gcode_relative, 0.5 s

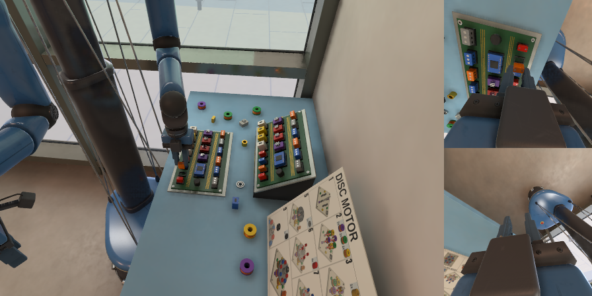R 323 -418 187, 0 0 -100, -100 1 0, 30. L 292 62 77, 6 -6 -100, -78 -63 -1, 21. Base. Camera 817 -278 761, -49 50 -72, 72 70 0

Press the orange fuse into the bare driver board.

T2 G91 G1 X-1.6 Y0.0 Z-26.2 A0.0 B0.1 C-1.3 S11.2
